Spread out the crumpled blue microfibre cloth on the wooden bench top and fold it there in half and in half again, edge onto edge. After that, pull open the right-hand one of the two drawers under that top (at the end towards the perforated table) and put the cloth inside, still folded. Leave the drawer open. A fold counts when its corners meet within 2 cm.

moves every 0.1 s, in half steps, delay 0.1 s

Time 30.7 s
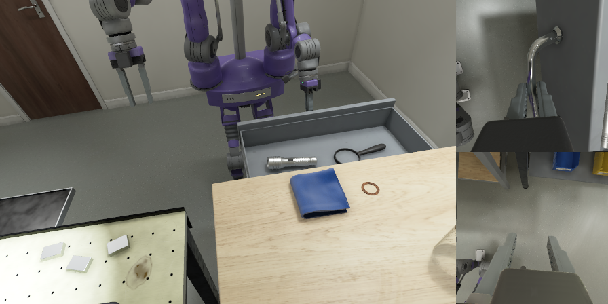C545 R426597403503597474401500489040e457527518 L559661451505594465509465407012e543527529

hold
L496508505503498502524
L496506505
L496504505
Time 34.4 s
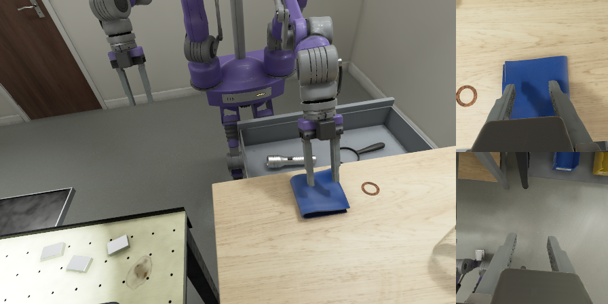C545 R426597403503597474401500489040e457527518 L539619339506588454401500488044e541556472

L500538500
L500538500
L500536500
L500530500500500500460
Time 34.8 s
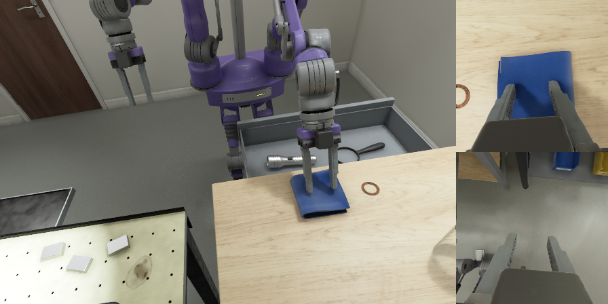C545 R426597403503597474401500489040e457527518 L539627339506588453401500488044e541557471

L502520501500500500490
L503508500500500500490
L503504500502500501490
L504506498502500501490
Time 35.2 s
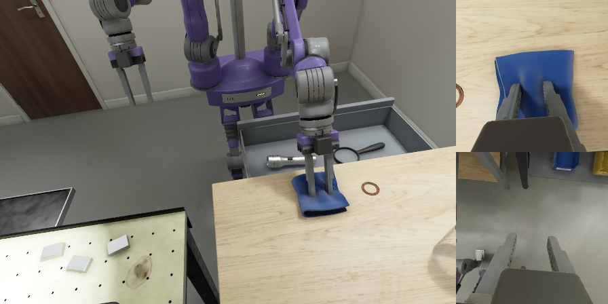C545 R426597403503597474401500489040e457527518 L539630339506588453401500488034e541557471

L506506499500500500490
L504504501500500500490
L504506498500500500490
L504506498501500498491
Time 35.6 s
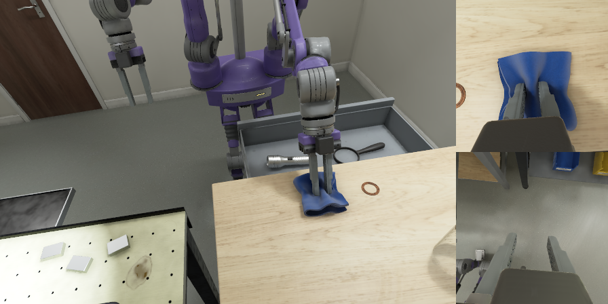C545 R426597403503597474401500489040e457527518 L540630340505588453401500488016e541556471

L506504499501500498492
L504500501502500501493
L502480501502500501493
L500454507503500500494
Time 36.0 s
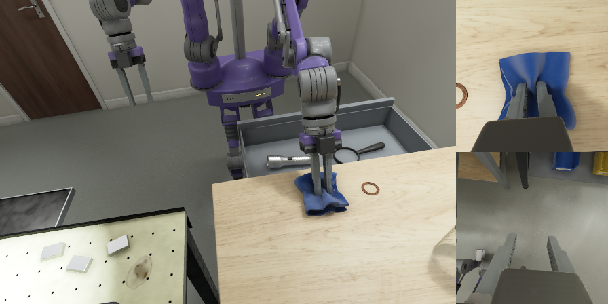C545 R426597403503597474401500489040e457527518 L540629340505588453401500488012e541556471

L496426522503500500500
L493414535504500501500
L494428538507502500500
L496452532
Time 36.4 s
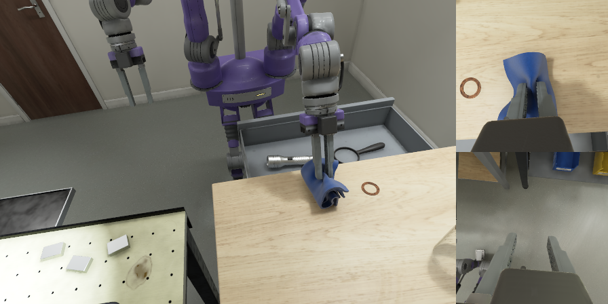C545 R426597403503597474401500489040e457527517 L540614345505590456401500488012e541551476

L497476518503500500500
hold
hold
hold
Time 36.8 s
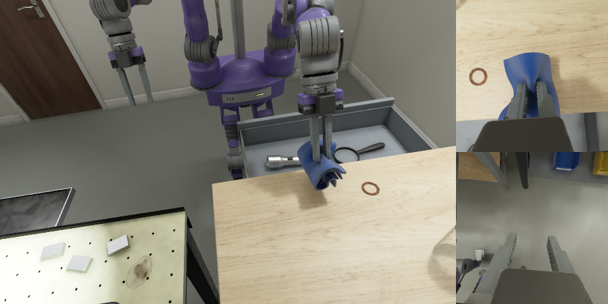C545 R426597403503597474401500489040e457527518 L539610348505591458401500488012e541549478

hold
hold
hold
hold
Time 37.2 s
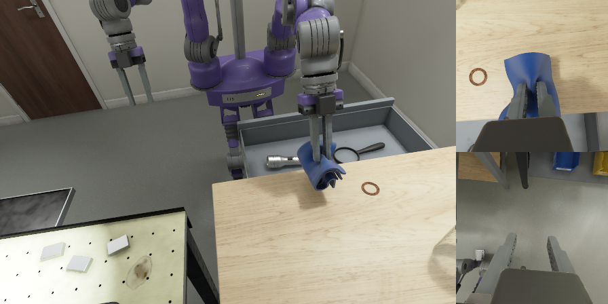C545 R426597403503597474401500489040e458527518 L539610348505591458401500488012e541549478

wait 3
L497500528502500501500
L492502557504500501500
L488502586504500501500
L484506601504500501500
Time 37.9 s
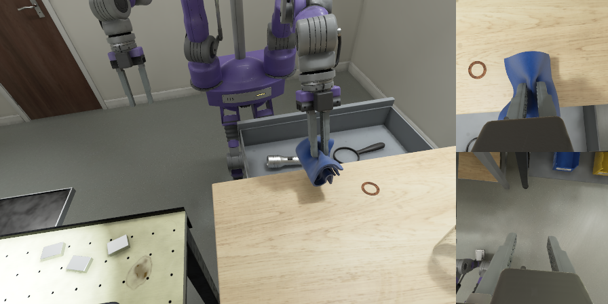C545 R426597403503597474401500489040e457527517 L538610356505591459401500488012e541542487

L484522604507500500500
L484542594507502500500
L489570564507502500500
L495594536507500500500
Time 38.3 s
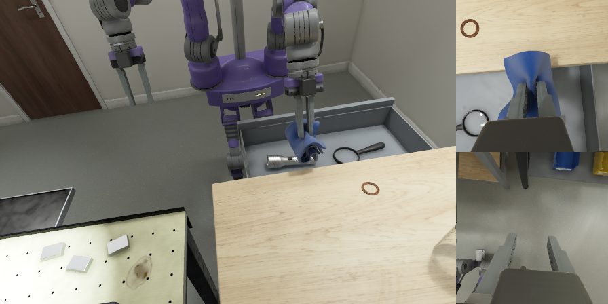C545 R426597403503597474401500489040e457527517 L535616376504592462401500489012e542534501

L498606513
L500608503504500501500
L504606498
L506600495
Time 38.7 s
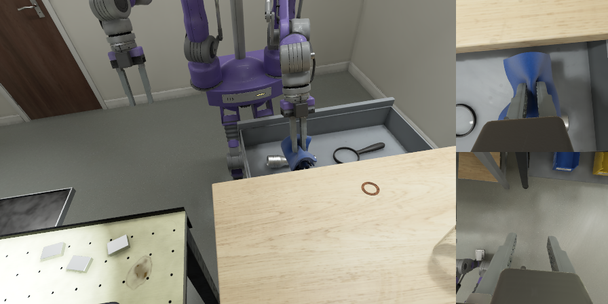C545 R426597403503597474401500489040e457527518 L534639379504594465401500489012e541538493

L512588491502500501500
L517576488
L521564489500500500500
L524554491496500499500
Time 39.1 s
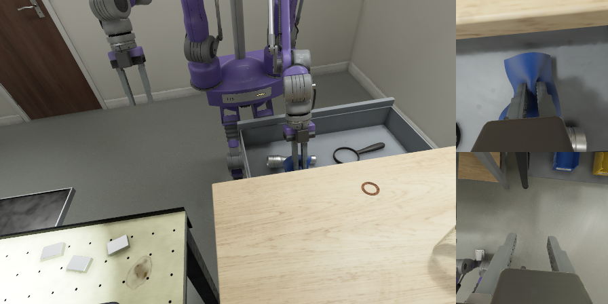C545 R426597403503597474401500489040e457527518 L537657377504594466401500489012e541545483

L525544494
L522536494497500500500
L514520495498500499500
L506506499
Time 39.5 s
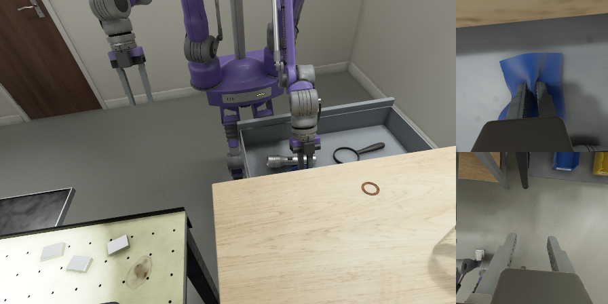C545 R426597403503597474401500489040e457527518 L542666375504593463401500489012e543548479

hold
hold
hold
L500498500500500500532
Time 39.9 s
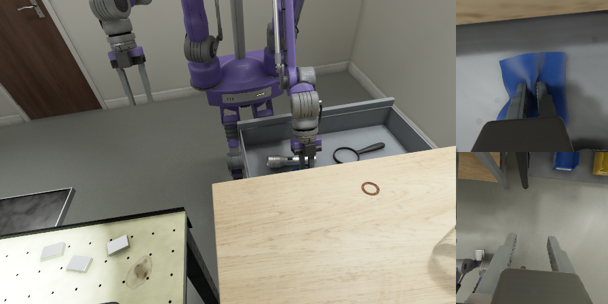C545 R426597403503597474401500489040e457527518 L542666376504593463401500489012e543548479

hold
L500496500
L500492500
L499472504
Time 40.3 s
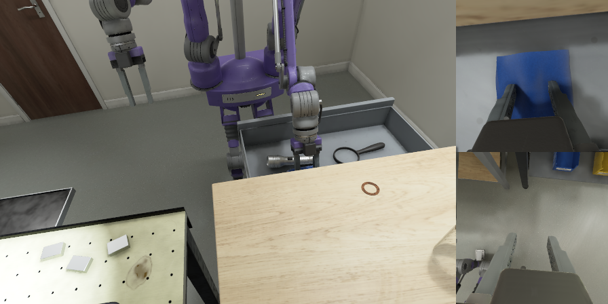C545 R426597403503597474401500489040e457527518 L542665376504593463401500489044e543548480

L499448512502500501500
L500424520
L506408525503500500500
L511402528503500500500
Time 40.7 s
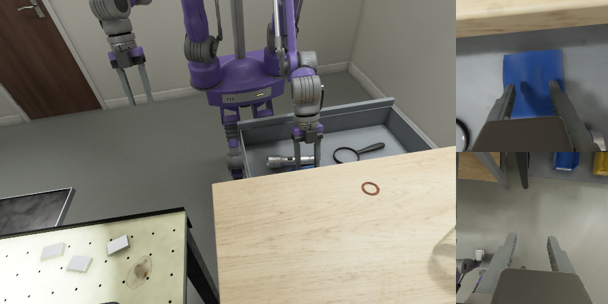C545 R426597403503597474401500489040e457527517 L542650379504593464401500489044e543540490

L517402530
L524404531502500501500
L531406531
L544412531
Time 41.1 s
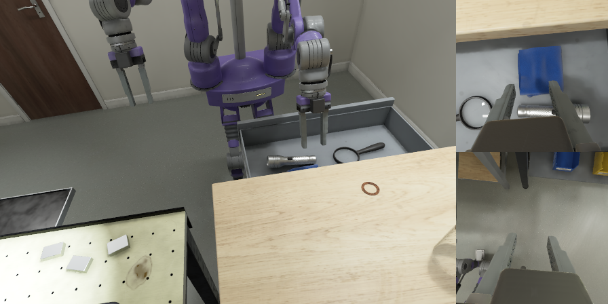C545 R426597403503597474401500489040e457527517 L547629386504594466401500489044e544533504

L558420529
L572432527
L582442524
L589448522501500498500
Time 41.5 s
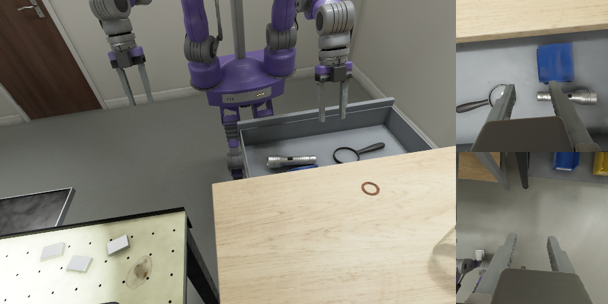C545 R426597403503597474401500489040e457527517 L562614392503594466401499489044e545530513

L591452522
L590456521
L585458520
L571464516
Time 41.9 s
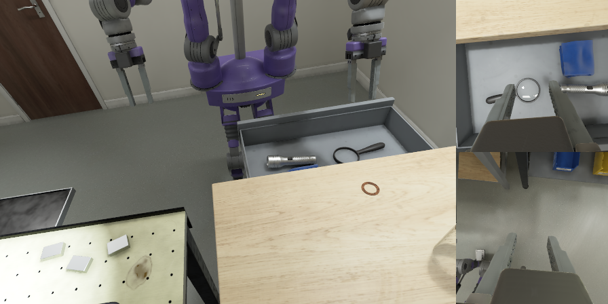C545 R426597403503597474401500489040e457527517 L581604397504594466401500489044e546529515

L550474510
L526488505
hold
hold
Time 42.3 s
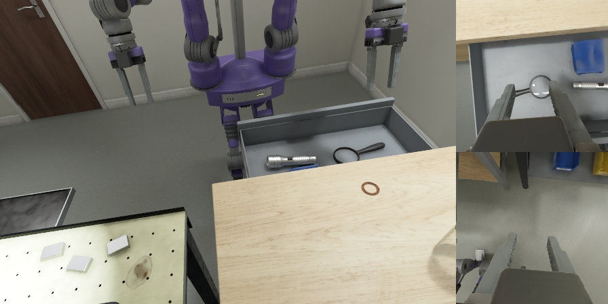C545 R426597403503597474401500489040e457527518 L588601398504594466401500489044e547529515

hold
L482516494
L462532484
L444550475497500500500
L433560469
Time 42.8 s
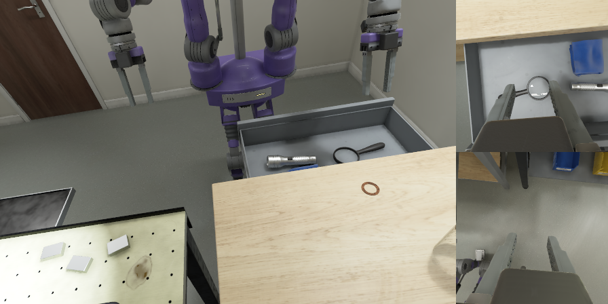C545 R426597403503597474401500489040e457527518 L582605396504594466401500489044e547530514

L429564468
L427564467
L426566469497500500500
L426566469
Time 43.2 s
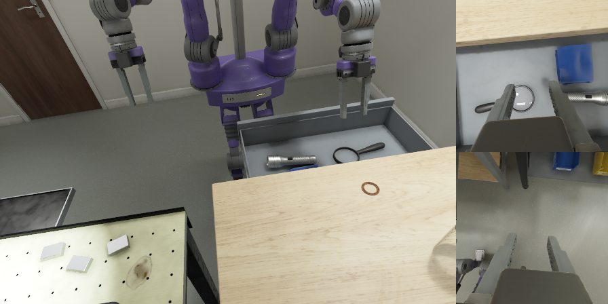C545 R426597403503597474401500489040e457527518 L567619389504593465401500489044e546531508

L431568468497500500500
L437574467
L449582469497500500500
L457586470
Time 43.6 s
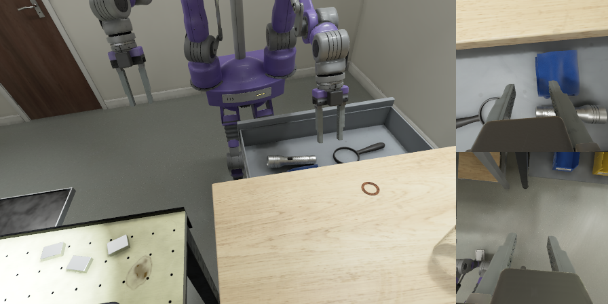C545 R426597403503597474401500489040e457527518 L553635382504593463401500489044e545536498

L469590471497502500500
L479590474496502499500
L486574479
L491550486497500500500
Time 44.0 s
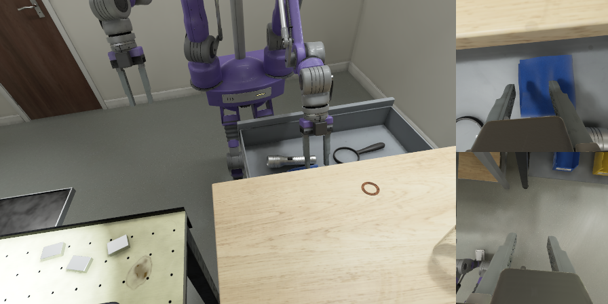C545 R426597403503597474401500489040e457527518 L547654376505592460401500490044e544543486

L496526495
hold
hold
hold
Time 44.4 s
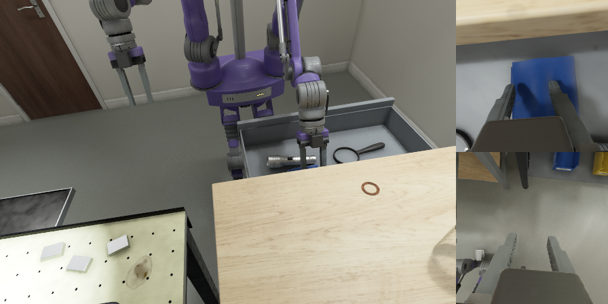C545 R426597403503597474401500489040e457527518 L546658375504591459401500489044e544544484

L500514500
L497528500
L497534500
L497534500
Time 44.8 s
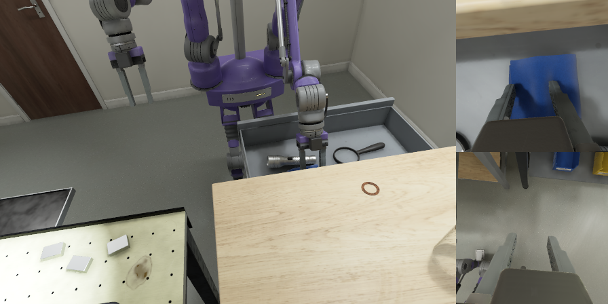C545 R426597403503597474401500489040e458527518 L546663375504591459401500489044e544546481

L498532503
L498528503500500500460
L500516500500500500490
L503506500500500500490
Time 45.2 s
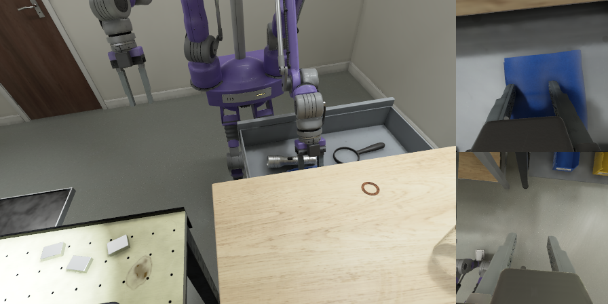C545 R426597403503597474401500489040e458527518 L546668375504591459401500489040e544549479

L504504501502500501490
L504504501503500500490
L506504499501500498490
L506502499500500500490
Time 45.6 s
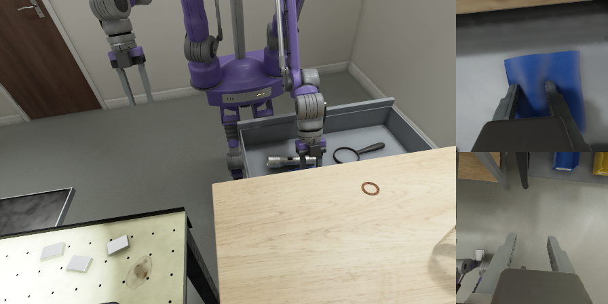C545 R426597403503597474401500489040e458527518 L546668376504591460401500490031e544549478

L506502499500500500490
L506504499501500498490
L506504499501500498490
L503500500501500498490
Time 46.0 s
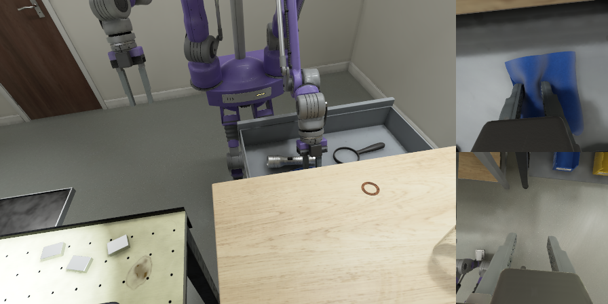C545 R426597403503597474401500489040e457527518 L547668376504591460401500490020e544549479

L500488500501500496490
L496472499500500490491
L491460498501500486492
L486456502502500484492
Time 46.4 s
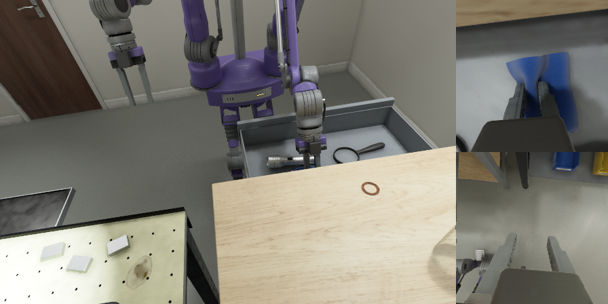C545 R426597403503597474401500489040e457527518 L546663376510591460401506490016e543547481

L485462504502500481492
L488468503502500481500
L492482501
hold
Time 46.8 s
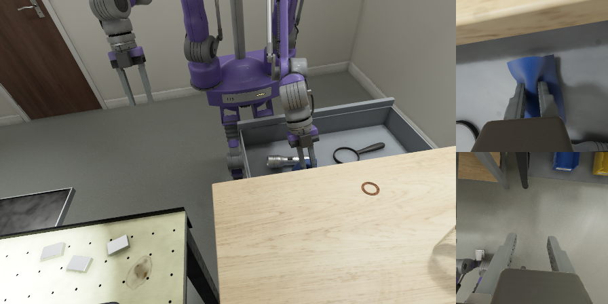C545 R426597403503597474401500489040e458527518 L543657376520590461402517490016e540544484

hold
hold
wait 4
L500500500500500497500
L504504501499500502500
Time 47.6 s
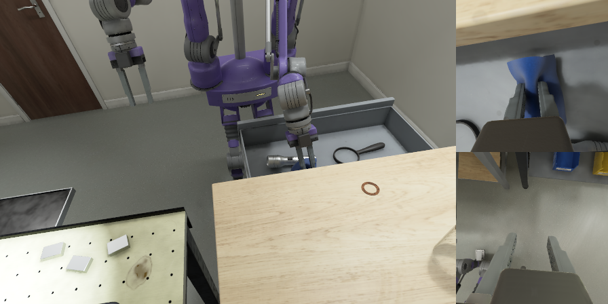C545 R426597403503597474401500489040e457527518 L544657376520590461402517490016e540544484

L516516499499500512500
L525526497498500519500
L528532496498500519500
L524532498500500517500
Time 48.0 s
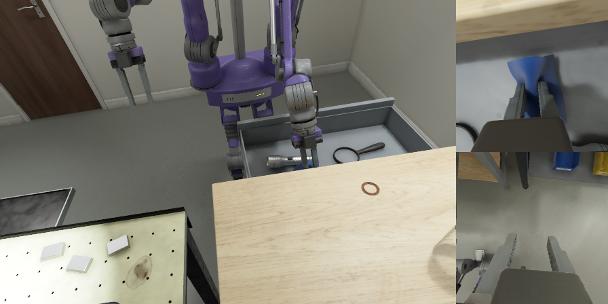C545 R426597403503597474401500489040e457527518 L547661376512591460401508489016e543546482

L521530499499500514500
L516522499498500509528
hold
L502498501
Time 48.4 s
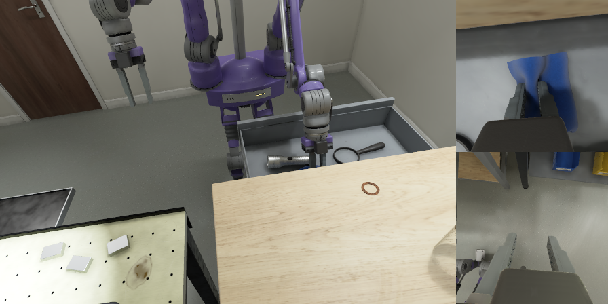C545 R426597403503597474401500489040e457527518 L551666375505591459401500489025e546548480

L500494500
L500488500
L499476502503500500500
L488466503504500501500
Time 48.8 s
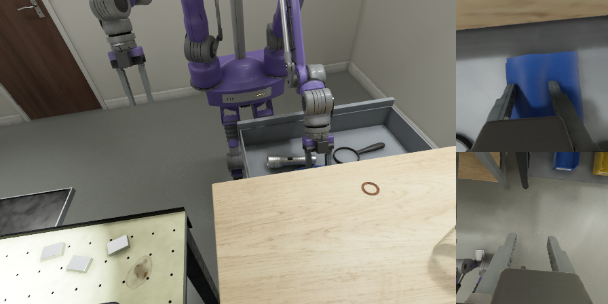C545 R426597403503597474401500489040e457527518 L551664376504591459401500489044e545546481

L466468505504500501500
L456478505503500500500
L460492503503500500500
L473500502
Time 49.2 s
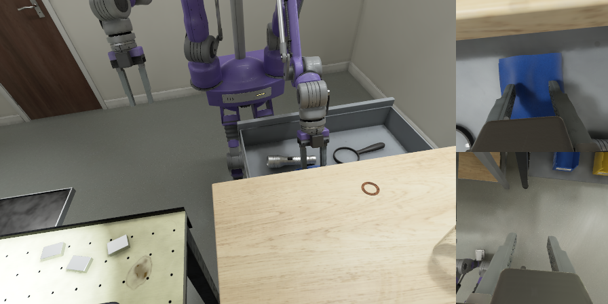C545 R426597403503597474401500489040e458527518 L544658376504592462401500489044e543544484

hold
L497500500
hold
hold
L500514500
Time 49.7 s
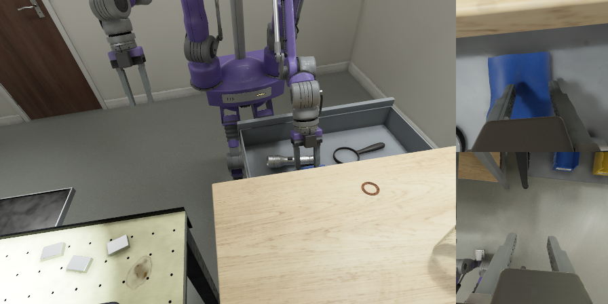C545 R426597403503597474401500489040e457527518 L542659377504593463401500489044e543544484

L503528500
L503536500
L503536500
L504532501
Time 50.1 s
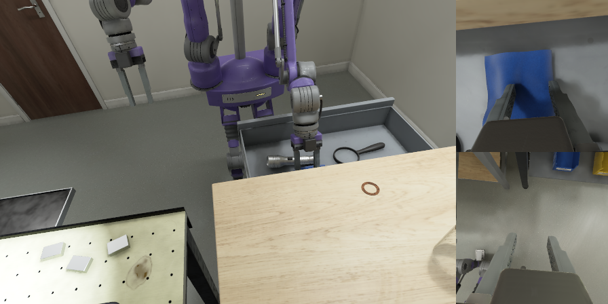C545 R426597403503597474401500489040e458527518 L542664377504593463401500489044e543547480

L504528501500500500490
L503516500500500500490
L502508501502500501490
L502506501502500501490
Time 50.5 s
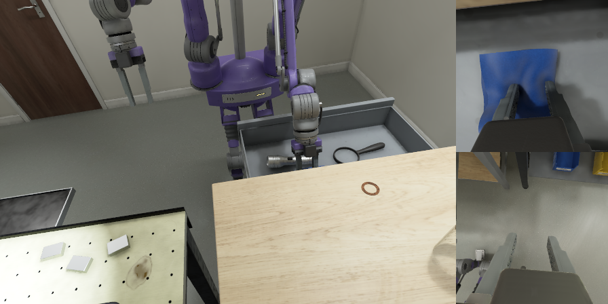C545 R426597403503597474401500489040e458527518 L543668377505593462401500489030e543549479

L503506500502500501490
L503506500500500500490
L501506498500500500490
L501506498502500501491
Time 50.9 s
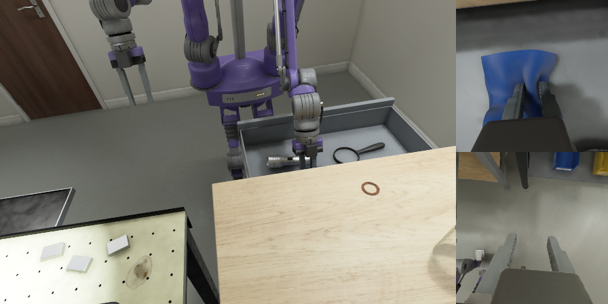C545 R426597403503597474401500489040e457527518 L544668377505593462401501489017e543549479

L501506498502500501492
L503506500502500501492
L503504500500500500493
L501488498
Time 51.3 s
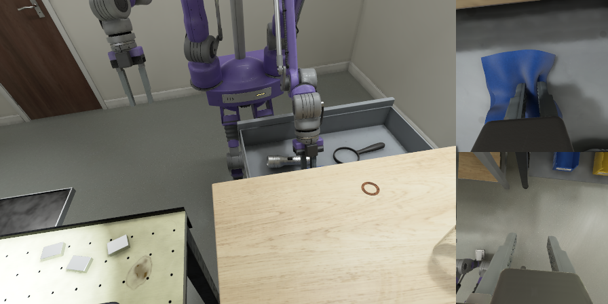C545 R426597403503597474401500489040e457527518 L544668377504593463401500489014e543549479

L501470498
L503454500
L504446501
L506450502
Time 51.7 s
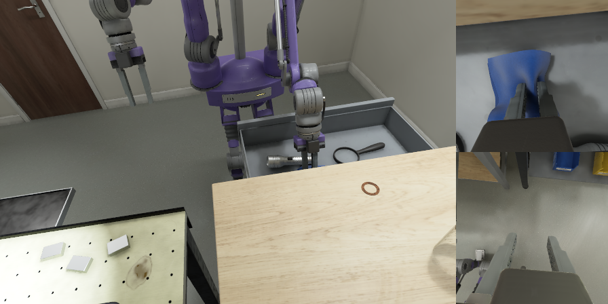C545 R426597403503597474401500489040e457527518 L545661377504593463401500489014e543545483

L507458500
L506474499
hold
hold
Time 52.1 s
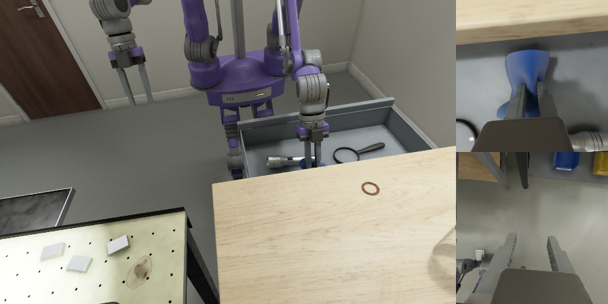C545 R426597403503597474401500489040e457527518 L546654377504593463401500489014e544542487

hold
hold
hold
hold
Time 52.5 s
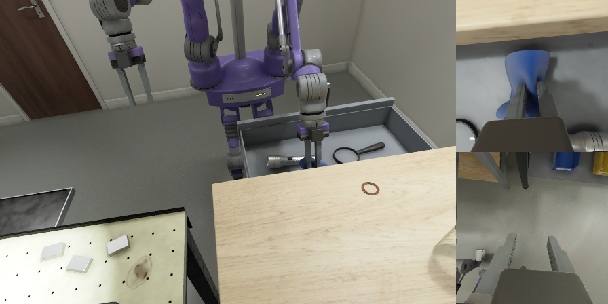C545 R426597403503597474401500489040e457527518 L546654377504593463401500489014e544542487

L499490504502500487500
L500478507506500472500
L500470510507500465500
L500472510507498465500
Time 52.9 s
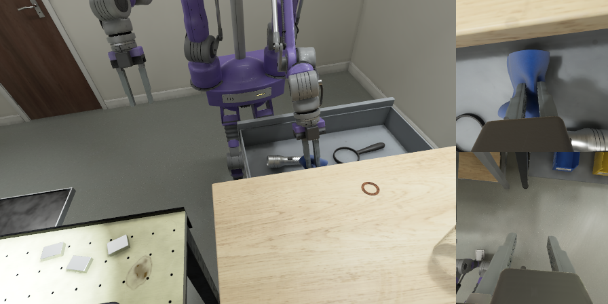C545 R426597403503597474401500489040e458527518 L546650378519592466402516490014e541542488

L501472508507498465500
L501474508507500468500
L501482506504500478500
hold
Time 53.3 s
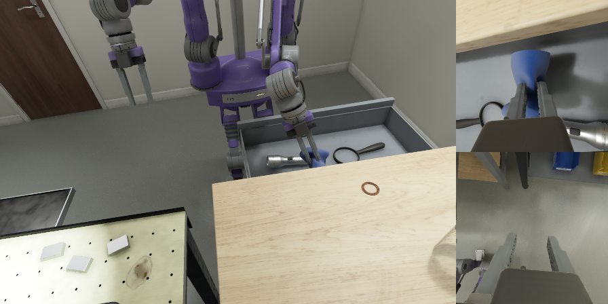C545 R426597403503597474401500489040e458527518 L546645380538587470408537490014e538542488

hold
hold
hold
hold
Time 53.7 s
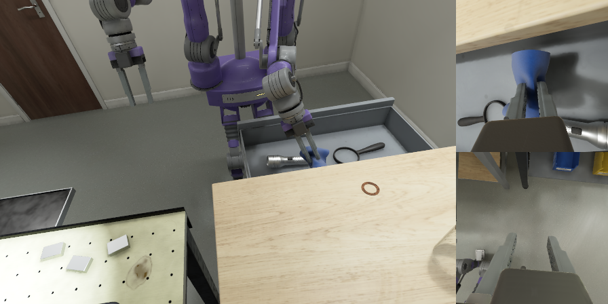C545 R426597403503597474401500489040e457527518 L546645380539587470408537490014e538542487

hold
hold
hold
hold
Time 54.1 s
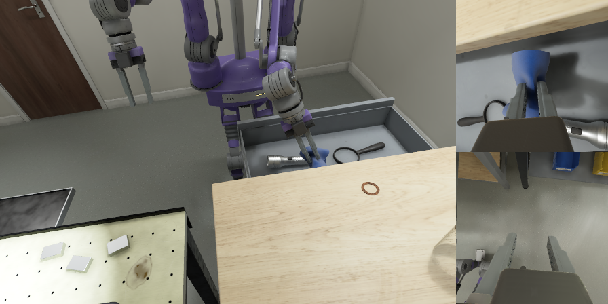C545 R426597403503597474401500489040e457527518 L546645380539587470408537490014e538542487

hold
L507520498
L510540493
L493542490
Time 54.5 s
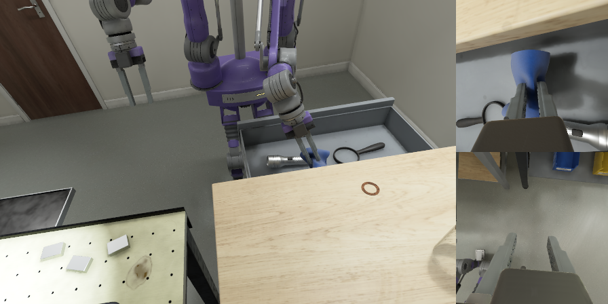C545 R426597403503597474401500489040e458527518 L547649379539587470408537490014e538544485

L470532490498500499500
L457526490
L453526489498502503500
L453528489497502508500
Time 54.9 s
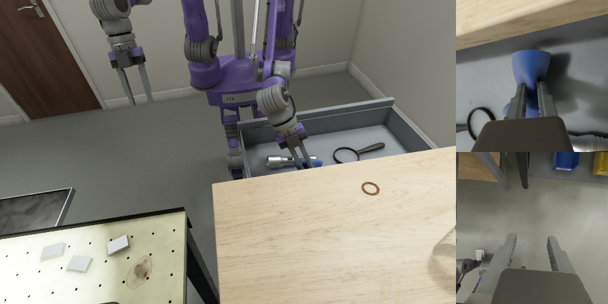C545 R426597403503597474401500489040e457527518 L540655377538587469408537490014e535547481

L454530491496500512500
L456532492496500515500
L458534493497500520500
L462534494496500525500
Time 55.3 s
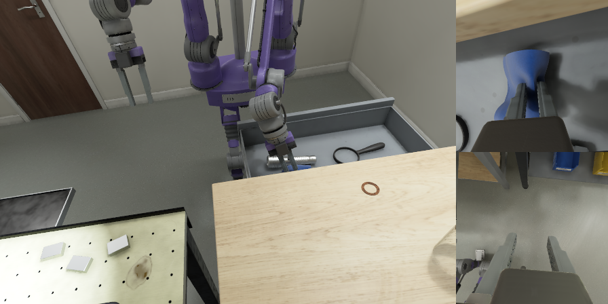C545 R426597403503597474401500489040e458527518 L530662375529590466404527489014e533550478

L469530494495502526500
L482518497497502518500
L494506498500500507500
L498500499
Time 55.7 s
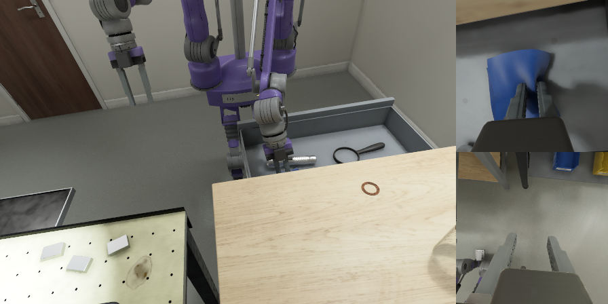C545 R426597403503597474401500489040e457527518 L526666374517592464402515489013e534551477

hold
L502496501
L504476505502500494500
L506452509504500485500
